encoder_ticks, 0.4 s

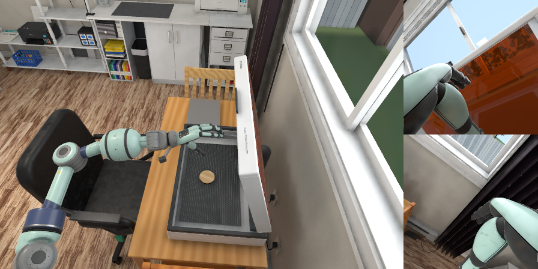R joints 144 11 -85 71 -78 103 -117, 453 10 626, 0 0 -100, 100 0 0, 96, tips 15 -12 123, 21 106 124, 4 106 125, -13 107 122. L joints 53 101 -43 92 65 -10 38, 554 661 456, 81 10 -58, -56 -20 -81, 96, tips 15 12 123, 21 -106 124, 4 -107 125, -12 -107 122. Torso joints 344. Camera 540 50 1173, -3 68 -74, 100 7 3
3683,2170,1084,2857,1165,3218,712,96,15,-12,123,21,106,124,4,106,125,-13,107,122,2650,3203,1555,3090,2784,1938,2480,96,15,12,123,21,-106,124,4,-107,125,-12,-107,122,344

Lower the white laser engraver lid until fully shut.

3683,2170,1084,2859,1165,3217,713,96,15,-12,123,21,106,124,4,106,125,-13,107,122,2539,3239,1612,3078,2970,2053,2326,96,15,12,123,21,-106,124,4,-107,125,-12,-106,122,345
